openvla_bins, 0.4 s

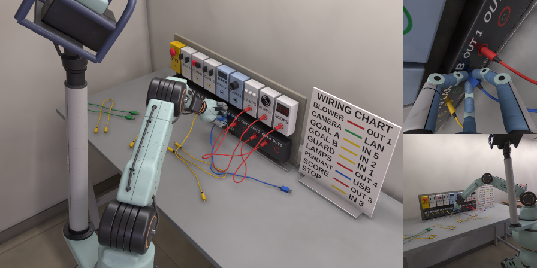R 89 -68 1724, 60 23 76, -49 86 13, 11, tips 0 -12 144, 14 6 145, -13 6 144. Base. Camera 1044, -1 -81 -59

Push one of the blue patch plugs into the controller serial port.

128 128 128 128 128 128 62 128 121 129 132 130 129 125 130 129 128 128 128
